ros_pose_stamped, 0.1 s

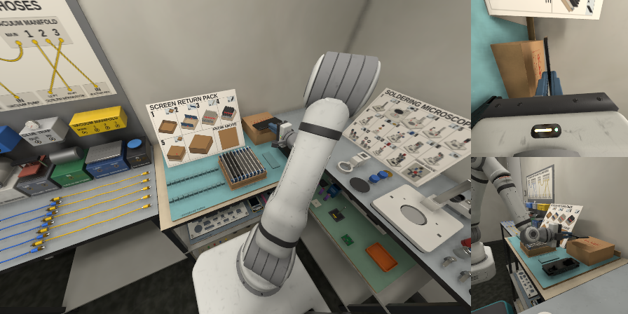R 535 -304 144, 99 5 -16, 16 6 99, 6. Base. Head -23 46. Camera -2 119 612, 64 -27 -72, -39 -92 0
pose: {position: {x: 0.5350, y: -0.3038, z: 0.1443}, orientation: {x: 0.512, y: 0.565, z: 0.457, w: 0.458}}
gripper: {position: 0.0058}
base: {forward: 0.0000, left: 0.0000, turn_left: 0.000}
head: {pan: -0.399, tilt: 0.809}

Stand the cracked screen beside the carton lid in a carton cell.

pose: {position: {x: 0.5274, y: -0.2852, z: 0.1502}, orientation: {x: 0.480, y: 0.629, z: 0.433, w: 0.431}}
gripper: {position: 0.0049}
